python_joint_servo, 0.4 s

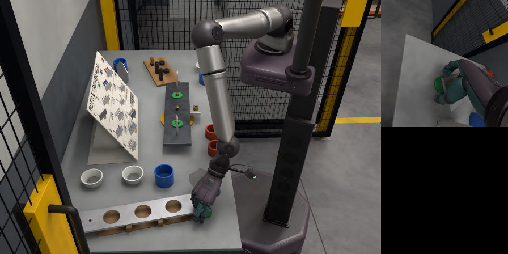R joints -62 82 31 87 39 -35 -70, 122 559 16, 14 -2 -99, 14 99 0, 69, tips 15 5 125, 24 89 126, 6 89 125, -10 40 66, -21 39 59. Torso joints 853. Base. Camera -118 1324 1033, 28 -72 -63, -93 -36 0
arm.servo_j([-1.091, 1.428, 0.536, 1.511, 0.686, -0.606, -1.214])
arm.gripper.move(0.069)
arm.move_thumb(0.015, 0.005, 0.125)
arm.move_index(0.024, 0.089, 0.126)
arm.move_middle(0.006, 0.089, 0.125)
arm.move_ring(-0.010, 0.040, 0.066)
arm.move_little(-0.021, 0.039, 0.059)
torso.move(0.853)
base.move(0.000, 0.000, 0.000)

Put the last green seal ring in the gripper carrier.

arm.servo_j([-1.091, 1.428, 0.535, 1.511, 0.687, -0.605, -1.215])
arm.gripper.move(0.056)
arm.move_thumb(0.015, 0.010, 0.125)
arm.move_index(0.024, 0.082, 0.125)
arm.move_middle(0.006, 0.080, 0.125)
